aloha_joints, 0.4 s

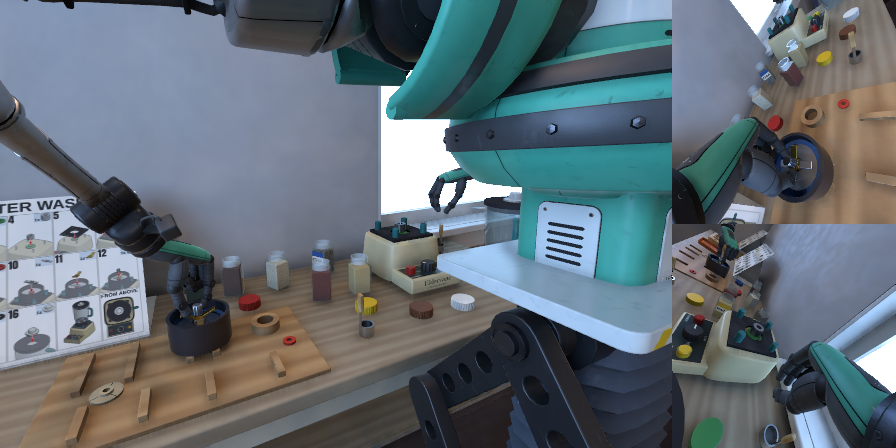R joints -61 139 14 77 -148 -45 -119, 540 -271 150, 12 24 -96, 42 87 26, 10, tips 15 35 124, 21 59 125, 4 60 125, -12 60 122, -27 62 109. L joints 25 93 -56 101 129 -36 -72, 370 404 76, 0 0 -100, -62 78 0, 10, tips 15 -26 124, 16 -59 126, 7 -43 74, -10 -40 66, -21 -39 59. Torso joints 338. Base. Camera -214 372 343, 90 -36 -24, -38 -92 -3
[0.434, 1.621, -0.969, 1.763, 2.246, -0.621, -1.259, 0.11, 0.015, -0.026, 0.124, 0.016, -0.059, 0.126, 0.007, -0.043, 0.074, -0.010, -0.040, 0.066, -0.021, -0.039, 0.059, -1.073, 2.432, 0.248, 1.347, -2.582, -0.790, -2.084, 0.10, 0.015, 0.035, 0.124, 0.021, 0.059, 0.125, 0.004, 0.060, 0.125, -0.012, 0.060, 0.122, -0.027, 0.062, 0.109, 0.338, 0.000, 0.000, 0.000]

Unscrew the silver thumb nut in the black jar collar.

[0.388, 1.685, -0.979, 1.861, 2.148, -0.420, -0.972, 0.00, 0.016, -0.041, 0.120, 0.018, -0.045, 0.120, 0.007, -0.043, 0.071, -0.010, -0.040, 0.063, -0.020, -0.039, 0.056, -1.073, 2.432, 0.248, 1.347, -2.582, -0.790, -2.084, 0.10, 0.015, 0.035, 0.124, 0.021, 0.059, 0.125, 0.004, 0.059, 0.125, -0.012, 0.060, 0.122, -0.027, 0.061, 0.109, 0.338, 0.000, 0.000, 0.000]
